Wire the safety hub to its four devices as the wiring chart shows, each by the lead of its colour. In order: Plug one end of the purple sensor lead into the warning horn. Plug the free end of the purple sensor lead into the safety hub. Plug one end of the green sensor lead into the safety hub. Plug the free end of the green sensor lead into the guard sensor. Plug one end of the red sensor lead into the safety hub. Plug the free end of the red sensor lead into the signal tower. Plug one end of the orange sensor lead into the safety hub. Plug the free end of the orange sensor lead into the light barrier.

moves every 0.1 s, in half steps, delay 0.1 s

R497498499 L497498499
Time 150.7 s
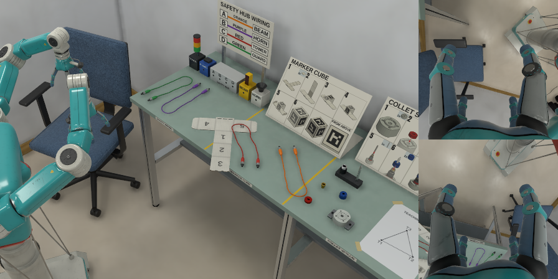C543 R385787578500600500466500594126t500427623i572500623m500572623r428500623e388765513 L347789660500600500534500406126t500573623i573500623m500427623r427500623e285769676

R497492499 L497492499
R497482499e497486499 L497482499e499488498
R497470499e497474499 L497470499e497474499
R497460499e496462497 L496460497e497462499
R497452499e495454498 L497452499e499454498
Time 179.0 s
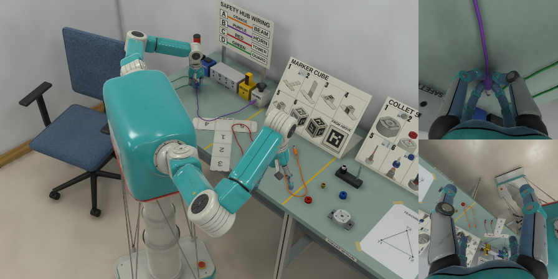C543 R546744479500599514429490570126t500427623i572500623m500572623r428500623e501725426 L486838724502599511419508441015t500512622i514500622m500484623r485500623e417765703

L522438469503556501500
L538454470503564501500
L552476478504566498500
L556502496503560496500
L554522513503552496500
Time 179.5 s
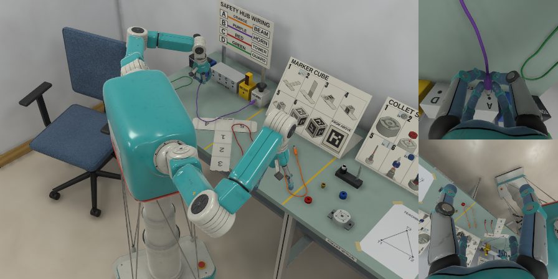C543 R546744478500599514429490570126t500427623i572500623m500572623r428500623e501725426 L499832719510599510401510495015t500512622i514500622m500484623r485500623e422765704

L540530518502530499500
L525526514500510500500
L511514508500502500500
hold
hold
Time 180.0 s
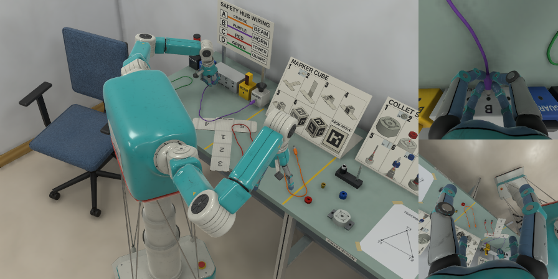C543 R546744478500599514429490570126t500427623i572500623m500572623r428500623e501725426 L504837722510599510401510504015t500512622i514500622m500484623r485500623e428771703

hold
L509498509
L518500518
L519502515
L514502511
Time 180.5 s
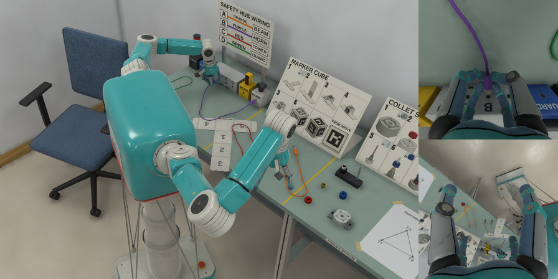C543 R546744479500599514429490570126t500427623i572500623m500572623r428500623e501725426 L507838724511599510401510504015t500512622i514500622m500484623r485500623e431772703

L511498508
L508494507
L504494504
Lt500485491i479500487m499524486r524500485
Lt500483489i476501484m500526483r527500482
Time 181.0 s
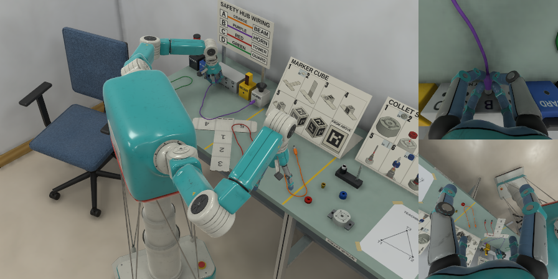C543 R546744478500599514429490570126t500427623i572500623m500572623r428500623e501725426 L508838726510599510401510504015t500512622i514500622m500484623r485500623e434773703

Lt500481487i474501481m500529480r529501479
L504496503t500480486i472501480m500530479r530501478
L508494507503500496500
L513494512
L514494515504500496500
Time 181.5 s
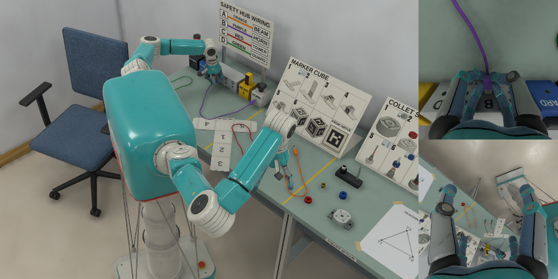C543 R546744478500599514429490570126t500427623i572500623m500572623r428500623e501725426 L509838726511599510401510504014t500512622i514500621m500485622r485500622e434774702

L517492516506500495500
L516494514
hold
hold
hold
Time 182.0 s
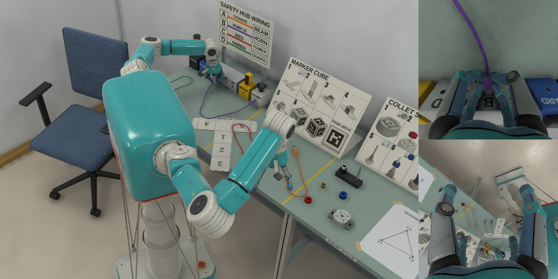C543 R546743478500599514429490570126t500427623i572500623m500572623r428500623e501725426 L510838727512599512401511504014t500512622i514500621m500485622r486500622e435774702

L502494504
L494494496
L493494495
hold
hold
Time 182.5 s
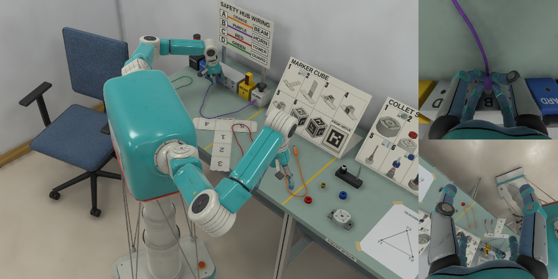C543 R546744479500599514429490570126t500427623i572500623m500572623r428500623e501725426 L510838727513598513401513505014t500511621i513500621m500484623r485500622e433773703

hold
L494496496t500481488i473500481
L495498498t500489492i482500488m500521486r521500486
Lt500505499i501500498m500502497r501500497
Lt500516501i515500501m500488500r487500500
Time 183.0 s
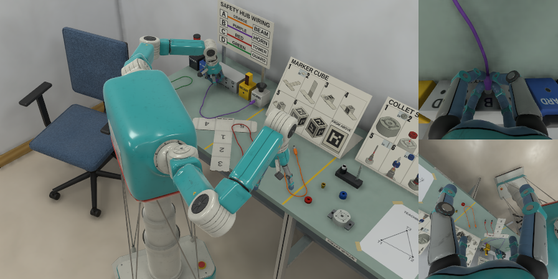C543 R546744479500599514429490570126t500427623i572500623m500572623r428500623e501725426 L510838727513598513401513505016t500513621i514500621m500484622r484500622e433773703

Lt500519502i517500502m500485501r485500501
L495492498t500516502i517500503m500485501r484500501
L489472492t500506501i508500501m500492501r491500501
L478450487m500498500r494500500
L454442480r499500500
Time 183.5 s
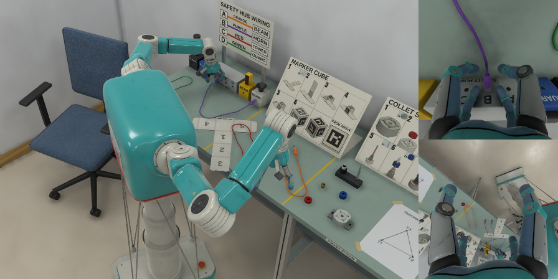C543 R546744479500599514429490570126t500427623i572500623m500572623r428500623e501725426 L507833725513598513401513504048t500531623i530500623m500469623r468500623e429770703

L433446478500494500500i499500500r501500500
L421456477498466501500r502500500
L419470478496436502500e442434496
L427480483496424502500e453438492
L430484490498420501500
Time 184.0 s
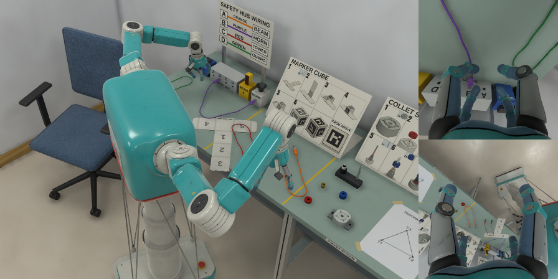C543 R546744478500599514429490570126t500427623i572500623m500572623r428500623e501724426 L485823720505599516410512458047t500530623i530500623m500470623r470500623e413753703

L434488493497418499500
L437488491497418499500
L442490491497418499500
L445494492497420499500
L443496493497418499500
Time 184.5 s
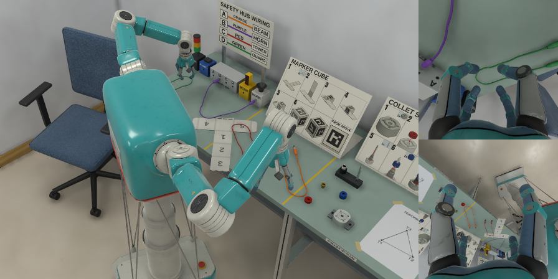C543 R546744478500599514429490570126t500427623i572500623m500572623r428500623e501724426 L468821718494599514465511407047t500530623i529500623m500470623r470500623e407739700

L442498496497418499500
L443498497497420499500
L444498499497420499500
L444500499499420498500
L442500500499420498500
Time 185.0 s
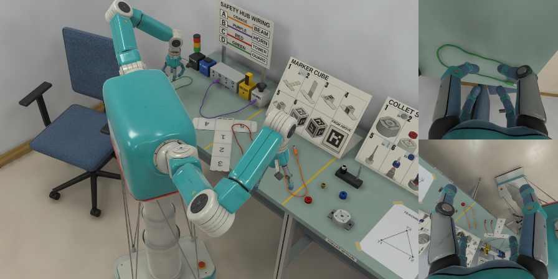C543 R546744479500599514429490570126t500427623i572500623m500572623r428500623e501724426 L452822717488599505540509409047t500530623i529500623m500470623r470500623e406725694

L439502499499420498500
L437504500501420497500
L435506499501420497500
L430508499501422497500
L427518497501430497500
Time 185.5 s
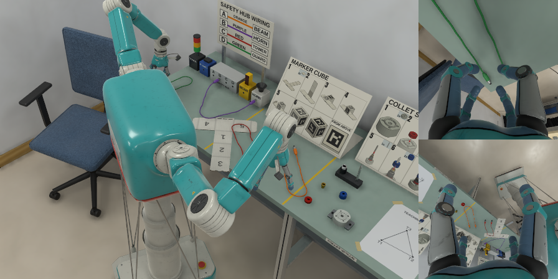C543 R546744478500599514429490570126t500427623i572500623m500572623r428500623e501724426 L434824717490599496592507462047t500530623i529500623m500470623r470500623e406714689

L426530495499442498500
L442538496500468500500
L461540497
L481524498
L495504498500500500500
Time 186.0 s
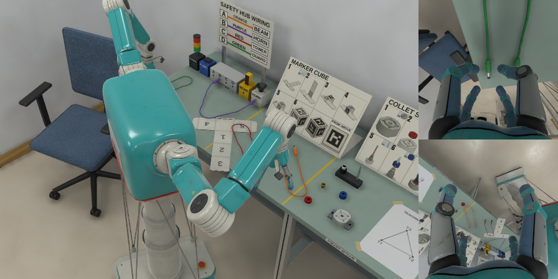C543 R546744479500599514429490570126t500427623i572500623m500572623r428500623e501724426 L423833716492599494598507481047t500530623i529500623m500470623r470500623e405717690

hold
hold
L503526501500496500500t500496500i496500500m500504500r504500500
L504552500500494500500t500495500m500505500
L502552499t500495500i496500500r504500500
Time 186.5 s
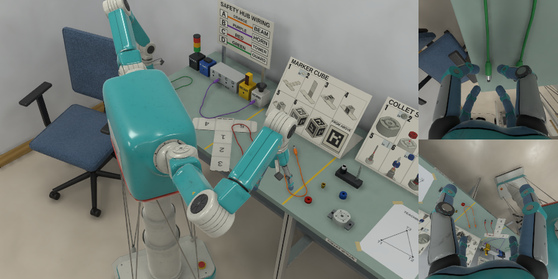C543 R546744479500599514429490570126t500427623i572500623m500572623r428500623e501724426 L423840716492599494599507485040t500526623i527500623m500473623r473500623e405722693

L500536500500498500500t500495500i496500500m500505500r504500500
L500518500t500495500i496500500m500505500r504500500
L500506500t500495500i496500500m500505500r504500500
Lt500496500i496500500m500505500r504500500
Lt500496500i496500500m500505500r504500500
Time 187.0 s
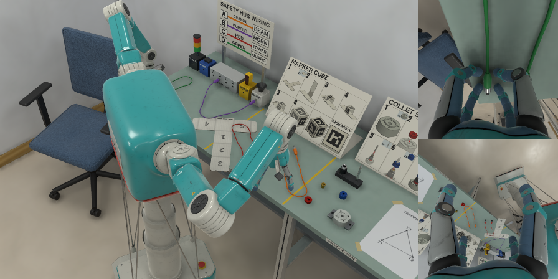C543 R546744478500599514429490570126t500427623i572500623m500572623r428500623e501724426 L424844716492600494599507485028t500520623i522500623m500479623r477500623e404727695

Lt500496500i496500500m500505500r504500500
Lt500496501i496500501m500505500r505500500
Lt500497501m500505500r505500500
Lt500496501i496500501m500501500r505500500
Lt500501500i495500500r499500500
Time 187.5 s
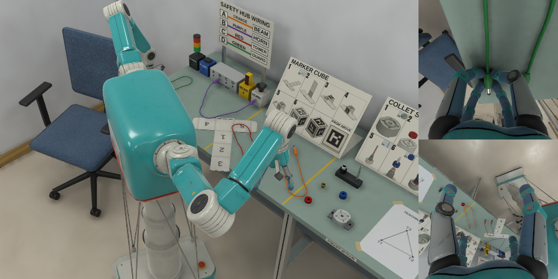C543 R546744478500599514429490570126t500427623i572500623m500572623r428500623e501724426 L424844716492600494599507485019t500515623i517500623m500482624r482500624e404727695

Li495500500m500500499
Lt500491496i488500494m500515493r514500494
Lt500482491i479500487m500526485r527500485
Lt500476485i472500479m500533477r535500476
Lr532500477
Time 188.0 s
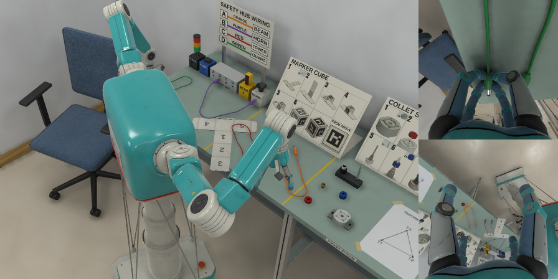C543 R546744478500599514429490570126t500427623i572500623m500572623r428500623e501724426 L424844716492600494599507485014t500512622i512500622m500485622r484500623e404727695

Lt500479486
Lm499531478r531500478
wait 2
L498474496
L502444495500502500500
L513418487502516499500t500485491i480500487m499524486r524500485
L525406474500532500500t500486492i482500489m499522487r523500486
